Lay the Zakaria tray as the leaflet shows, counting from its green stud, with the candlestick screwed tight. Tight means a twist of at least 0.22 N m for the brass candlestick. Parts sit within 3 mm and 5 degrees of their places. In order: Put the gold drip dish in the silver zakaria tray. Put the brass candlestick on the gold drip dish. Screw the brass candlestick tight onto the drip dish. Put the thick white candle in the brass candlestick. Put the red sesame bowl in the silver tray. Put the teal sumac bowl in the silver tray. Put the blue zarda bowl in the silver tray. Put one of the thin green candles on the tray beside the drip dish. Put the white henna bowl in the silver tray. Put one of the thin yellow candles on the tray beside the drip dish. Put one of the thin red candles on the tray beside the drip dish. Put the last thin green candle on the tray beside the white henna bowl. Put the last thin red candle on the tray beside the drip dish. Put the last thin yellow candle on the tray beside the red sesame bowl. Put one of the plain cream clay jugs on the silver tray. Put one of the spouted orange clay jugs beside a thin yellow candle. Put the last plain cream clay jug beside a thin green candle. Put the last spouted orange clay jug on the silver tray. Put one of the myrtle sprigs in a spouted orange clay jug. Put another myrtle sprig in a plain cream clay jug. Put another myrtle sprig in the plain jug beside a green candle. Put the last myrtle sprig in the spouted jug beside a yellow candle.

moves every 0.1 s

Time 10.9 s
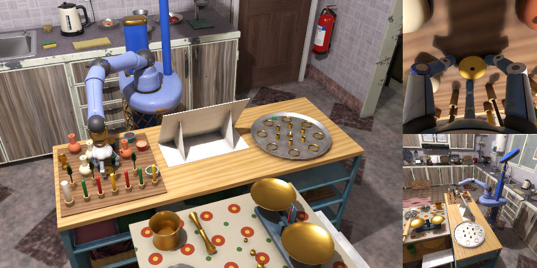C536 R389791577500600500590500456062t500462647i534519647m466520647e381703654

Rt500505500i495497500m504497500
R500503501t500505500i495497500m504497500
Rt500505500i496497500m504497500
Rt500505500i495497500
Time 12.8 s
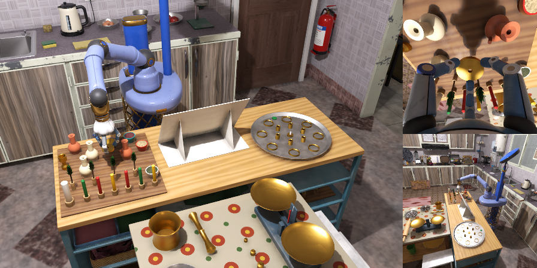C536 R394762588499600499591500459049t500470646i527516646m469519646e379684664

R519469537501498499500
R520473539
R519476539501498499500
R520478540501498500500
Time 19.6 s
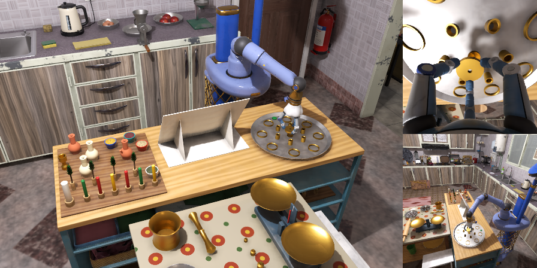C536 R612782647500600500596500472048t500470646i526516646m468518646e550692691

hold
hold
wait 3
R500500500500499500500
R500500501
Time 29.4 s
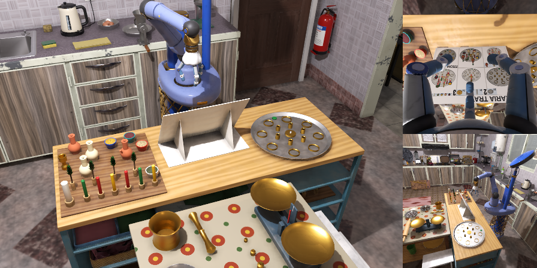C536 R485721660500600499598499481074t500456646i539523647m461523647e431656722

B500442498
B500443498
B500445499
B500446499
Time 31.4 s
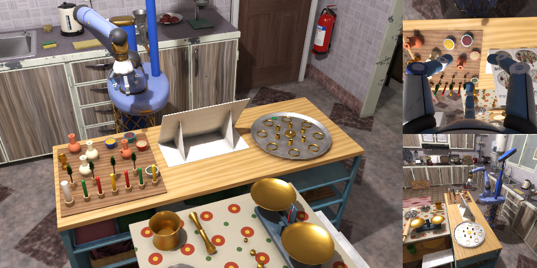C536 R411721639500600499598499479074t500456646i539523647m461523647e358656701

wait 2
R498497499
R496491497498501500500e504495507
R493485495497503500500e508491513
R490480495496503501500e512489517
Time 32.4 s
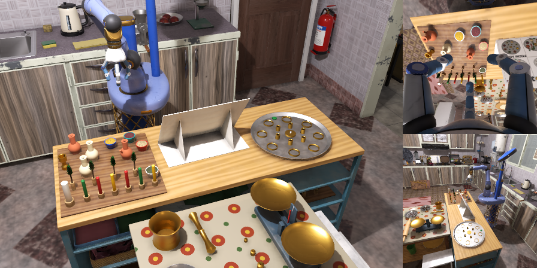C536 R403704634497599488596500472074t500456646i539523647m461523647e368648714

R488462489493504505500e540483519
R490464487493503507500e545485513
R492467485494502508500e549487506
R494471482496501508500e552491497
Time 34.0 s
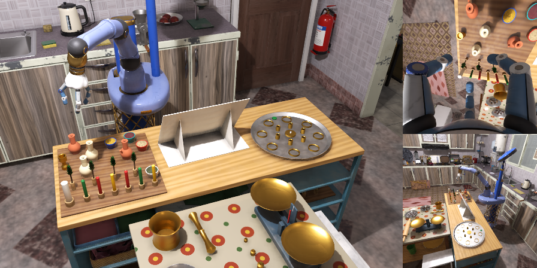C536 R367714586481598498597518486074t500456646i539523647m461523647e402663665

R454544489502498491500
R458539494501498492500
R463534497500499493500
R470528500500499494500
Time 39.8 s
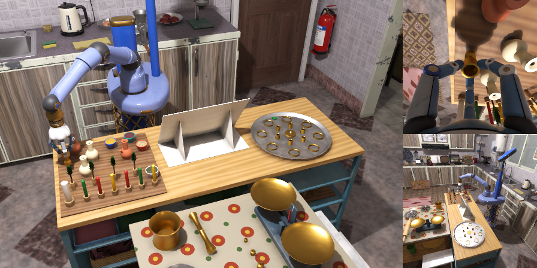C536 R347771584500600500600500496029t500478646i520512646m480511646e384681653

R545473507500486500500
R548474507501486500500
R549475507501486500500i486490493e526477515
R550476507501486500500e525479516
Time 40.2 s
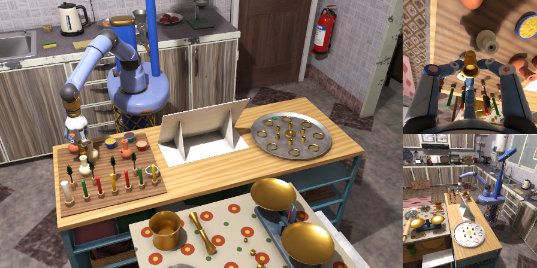C536 R367760587499600500599501517029t500478646i520512646m480511646e395669659

R550476509501486500500e522481517
R550478511501486499500e520482518
R549479512500486499500
R549480515500485500500
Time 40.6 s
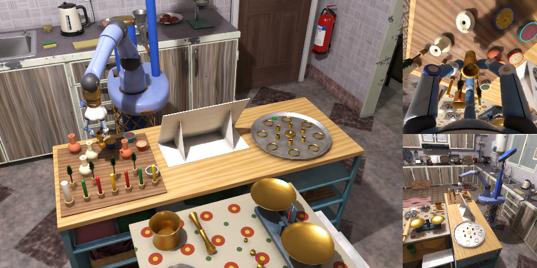C536 R389750591500600499593501537029t500478646i521512646m481511646e404660668

R549481518501485500500
R548483521501486499500
R547484523501486499500
R547485526501486500500
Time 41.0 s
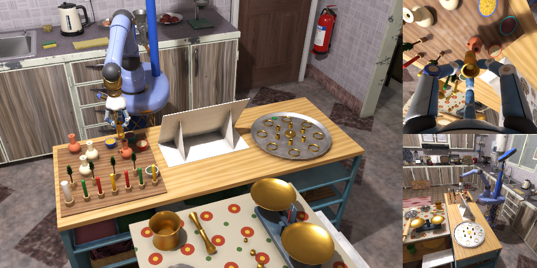C536 R410742600500600500582500557029t500478646i521512646m481511646e410653678

R546487528500486500500
R544489531500486499500
R543490533501486499500
R543491535501485500500
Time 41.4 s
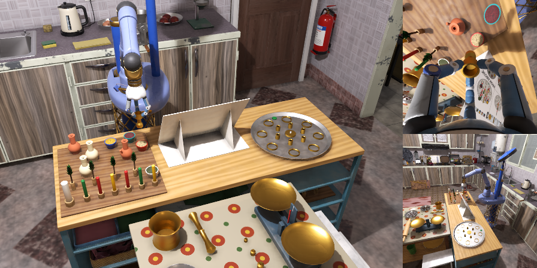C536 R430738613500600499568501573029t500478646i521512646m481511646e413647689

R542493535501486500500
R540496533501487500500
R537498531501487500500
R530503525501489499500
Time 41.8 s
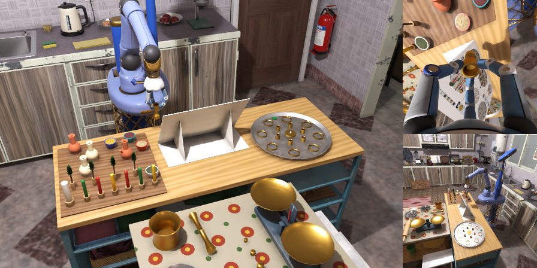C536 R448736628499600500552501586029t500478646i521512646m481511646e415645697

R521507518500492499500
R511506509
R503502503501498500500
R500500500
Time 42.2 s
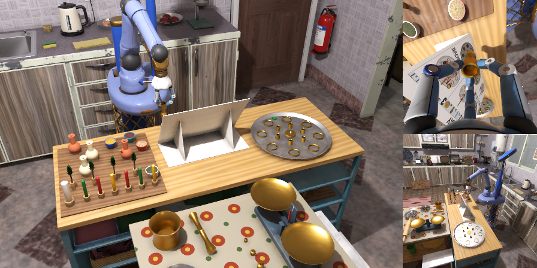C536 R453738633500600500545500589029t500478646i521512646m481511646e416644699

hold
hold
B500503500
B500508501
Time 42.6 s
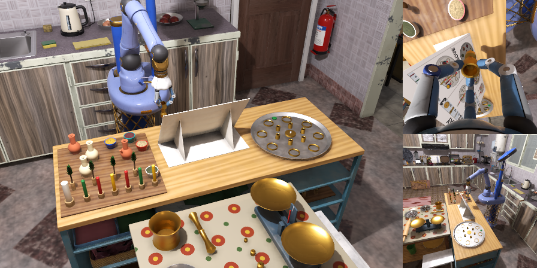C536 R454738633500600500545500589029t500478646i521512646m481511646e416645698

B500514501
B500521502
B501527502
B501531502
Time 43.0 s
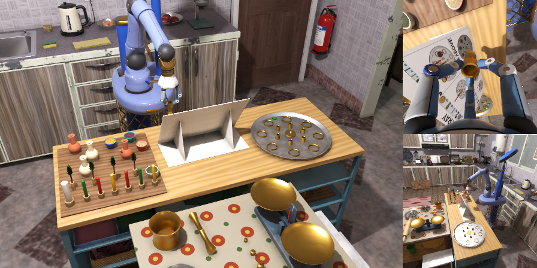C536 R463738635500600500544500590029t500478646i521512646m481511646e425645701

B500536503
B500541503
B501545504
B501548504
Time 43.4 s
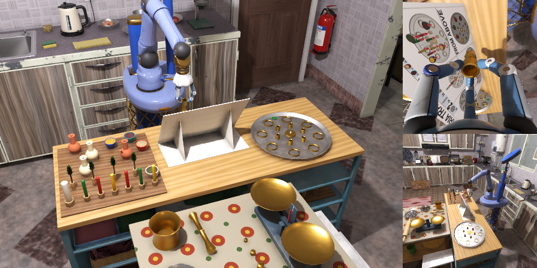C536 R480738640500600500543500590029t500478646i521512646m481511646e442645706

B501551504
B501552504
B501553504
B500553504
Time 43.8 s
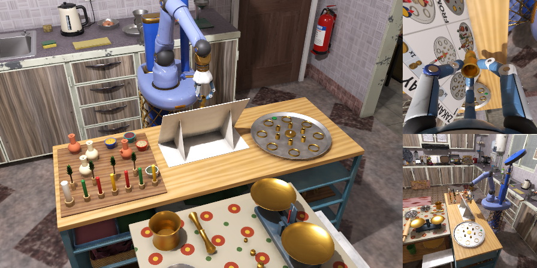C536 R503738647500600500542500591029t500478646i521512646m481511646e464645712

B500553504
B501552504
B501549504
B501547504
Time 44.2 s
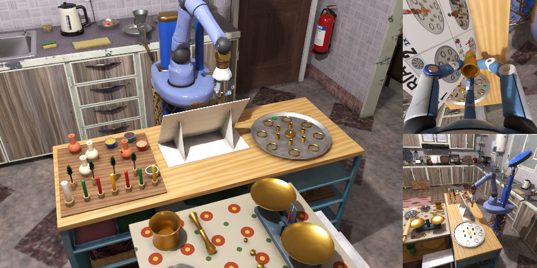C536 R526738655500600500541500591029t500478646i521512646m481511646e485645719

B500544504
B500540503
B501535503
B501530503
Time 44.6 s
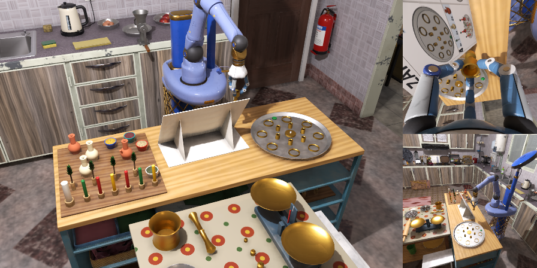C536 R543738661500600500540500592029t500478646i521512646m481511646e502645724

B500526502
B500520501
B500513501
B500507501
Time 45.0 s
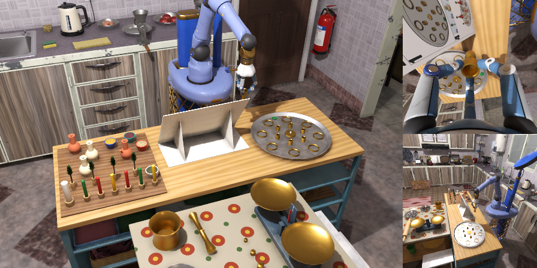C536 R552738664500600500540500592029t500478646i521512646m481511646e511645727

hold
hold
hold
R507501498500498500500
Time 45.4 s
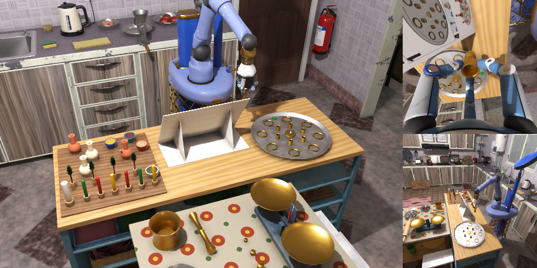C536 R553738664500600500540500592029t500478646i521512646m481511646e512645728

R515502496500496500500
R525504494500493500500
R533506492500490500500
R541508489500488500500
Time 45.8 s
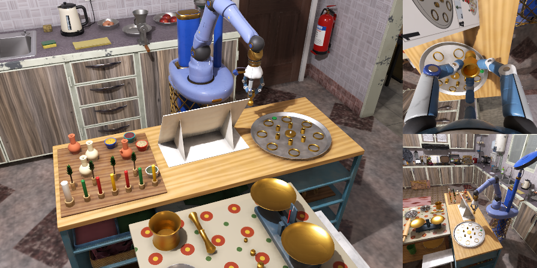C536 R563740661499600500530500595029t500478646i521512646m481511646e517648722

R548509488500487499500
R549511487500486499500
R548513488499486499500
R547519488499486499500
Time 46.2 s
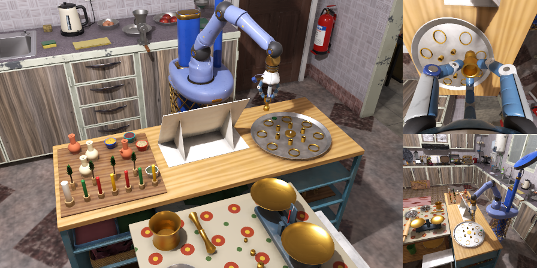C536 R583745656499600501510499599029t500478646i521512646m481511646e529657711

R545524489499486499500t500513494i486489493m514492493
R543526489499485499500
R542527489499485499500
R541529490500486499500
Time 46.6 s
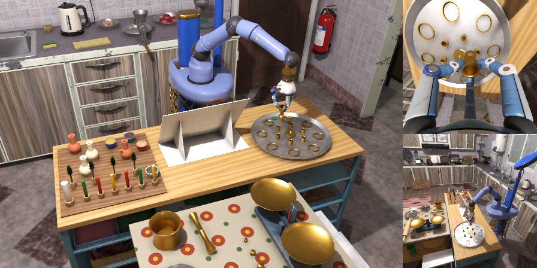C536 R602756651499600500488499599029t500478646i521512646m481512646e542672701

R535529491500488499500
R524527493499492499500
R513523496499496499500
R505514499
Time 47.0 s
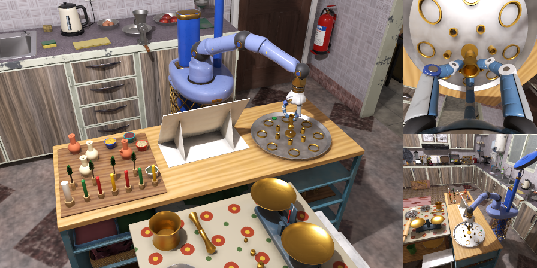C536 R613768648499600501476499597029t500478646i521512646m481512646e551687697

R501507500
hold
hold
hold
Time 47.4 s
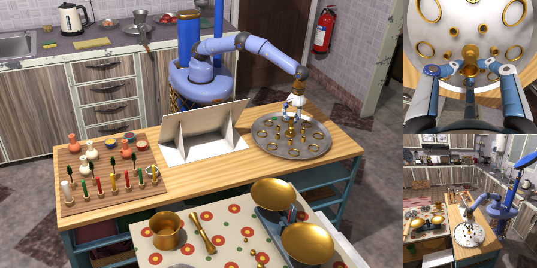C536 R614770648500600500476500597029t500478646i521512646m481512646e551688697

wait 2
R500500500i485490492m513491494
R500502501
R501504502
R501503502
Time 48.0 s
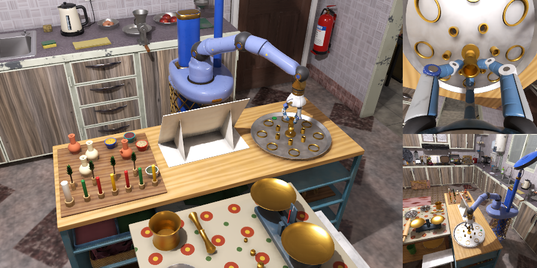C536 R614771649500600500476500597029t500478646i521512646m481511646e551688697

R500502501
R499502500
R500503500
R500504500
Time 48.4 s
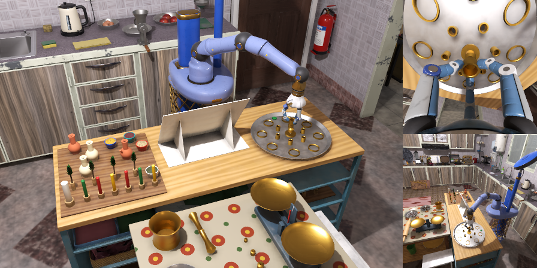C536 R614772649500600500476500597029t500478646i521512646m481511646e551688697

R500505500
R499505500
R500504500
R500499500
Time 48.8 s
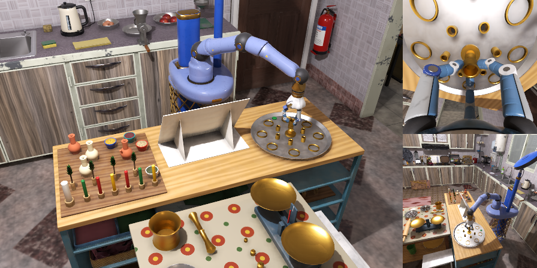C536 R614774649500600500476500597029t500479646i521512646m481512646e552689696

hold
hold
hold
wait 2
R500499499500509500500
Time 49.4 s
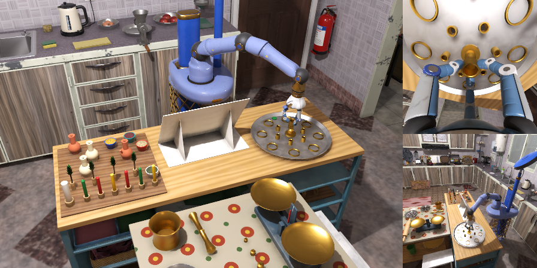C536 R614774649500600500476500597029t500478646i521512646m481512646e552689696

R500499499500520500500
R500499499499531500500
R500499500499540500500
R500499500500547500500
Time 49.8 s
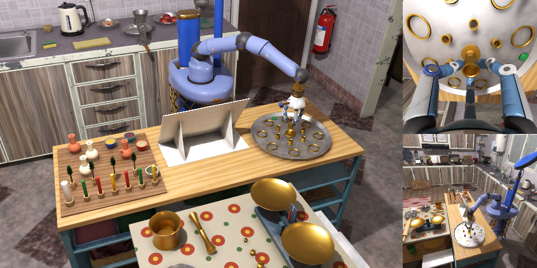C536 R614774649500600500518500598029t500478646i521512646m481512646e553688698

R500499500500551500500
R500499500500552500500
R500499500500552500500t501513494i484490492m512490493
R500499500500552500500
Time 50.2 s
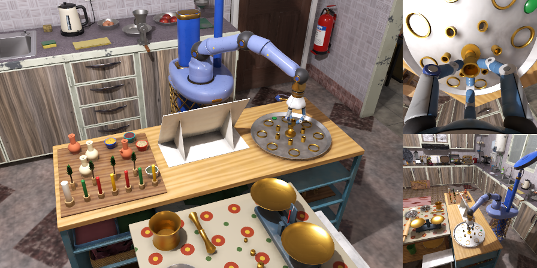C536 R614774649500600500582500557029t500478646i522511646m482512646e555688700

R500499500500552500500
R500499500500552500500
R501499500500552500500
R501499500500552500500t501514494i483492493m511491494
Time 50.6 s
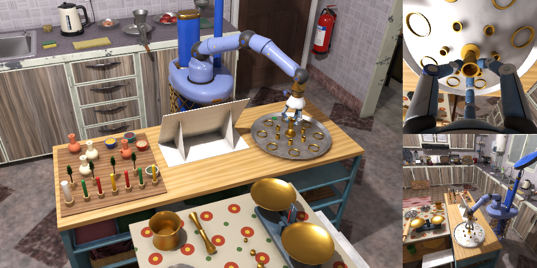C536 R614774649500600500598500483029t500477646i522511646m482511646e557688703

R501499500499553500500
R501499499499553500500e508502510
R501499499500553500500
R501499499500553500500
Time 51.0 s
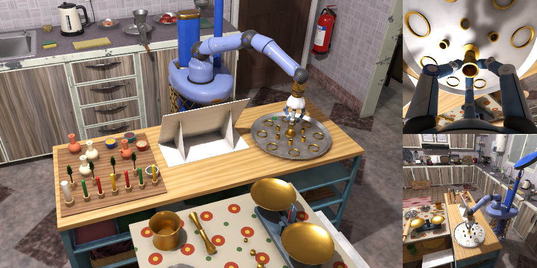C536 R614774649500600500557501418029t500477646i520511646m481510646e560689706

R501499499499553500500
R501499499499552500500
R501499499499552499500
R500499499499552499500t501515494i487491493m513494494
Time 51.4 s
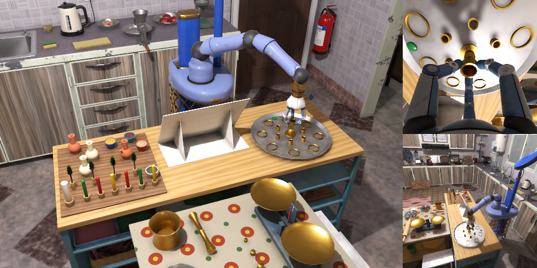C536 R614774649500600500482500402029t500477646i519512646m479509646e562690709

R500499499500553500500
R501499499500552500500
R500499498499552500500
R500499498499553500500
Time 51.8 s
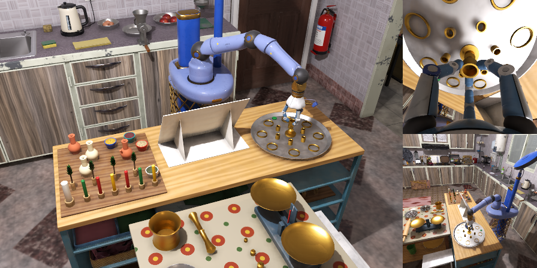C536 R614774649500600500418500443029t500477646i519512646m479510646e564691711

R500499499500552500500t501514494i488489493m515494494
R500499499500552500500e507507506
R500499498500553500500
R500499498499553500500
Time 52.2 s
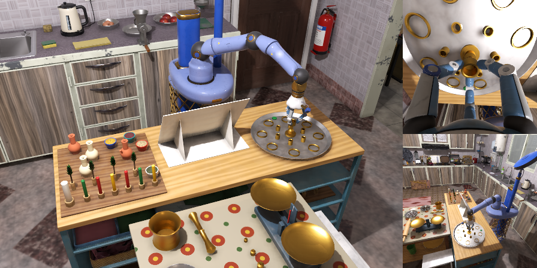C536 R614774649500600501402500518029t500478646i519512646m480511646e567694713

R500499498499551500500
R500499499500543500500
R499499499500533500500
R499499499500519500500
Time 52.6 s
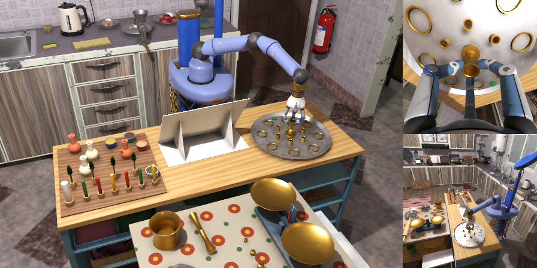C536 R614774649500600500433500574029t500479646i520512646m480512646e568695715

hold
hold
R499500499t501510496i489491495m510493495
R498500498499498500500t500503499i496497499m504498499
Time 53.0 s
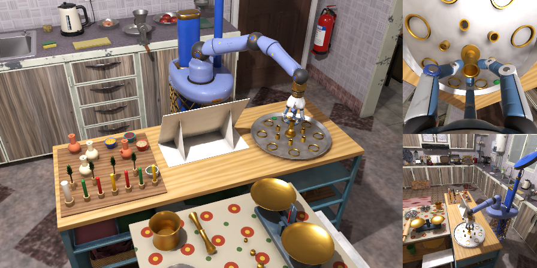C536 R614774649500600500437500577030t500478646i520513646m480512646e568695715

R498499498499495500500t500499500i501500500m499500500
R498500499500492500500t500499500i501500500m499501500
R499500499500487500500t500498500i502500500m499501500
R499500499500480501500t500498500i503501500
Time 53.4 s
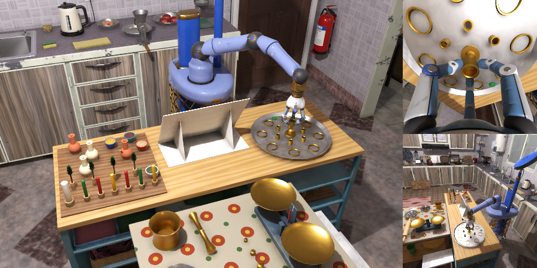C536 R614774649500600500426500567035t500476647i522513646m477513647e568695714

R499500500500469501500t500494500i505503500m497503499
R499500500500460500500t500493500m496504499
R499499500500454499500m495503499
R500500500500451500500i502500500m497501500
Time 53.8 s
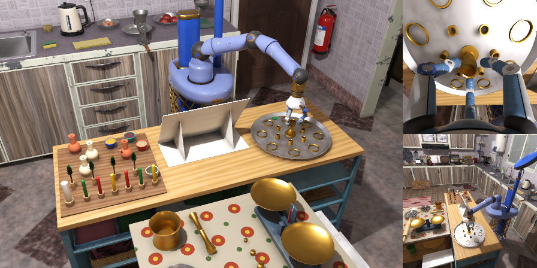C536 R614774649500600500401500512046t500469647i526516647m473516646e566693713

R500500500500449500500i501500500m499500500e498498497
R500500500500448500500i501500500
R500500501500448500500
R499499500500448500500
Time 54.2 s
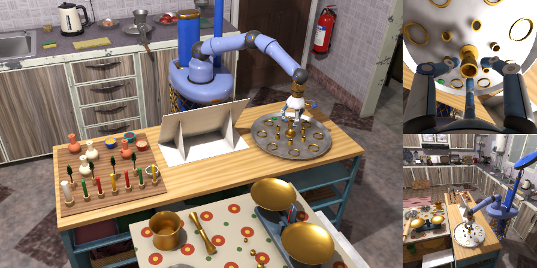C536 R614774649500600500421500439047t500469647i527516647m472516646e565692711

R499499499500448500500
R500499500500448500500
R500500500500448500500
R500500500500448500500
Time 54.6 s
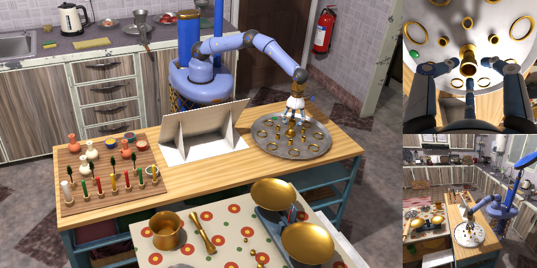C536 R614774649500600500487500401047t500469647i527516647m472516646e562690709

R500500500500449500500
R500499500501448500500
R500499500501448500500
R500500500500448500500
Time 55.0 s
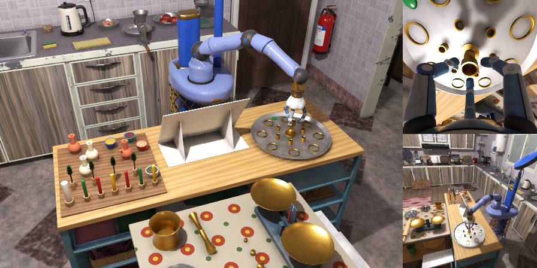C536 R614774648500600500561500421047t500469647i527516647m472516646e560689706

R499500500500448500500e497499496
R500500501500449500500
R500500500500449500500
R499500500500448500500
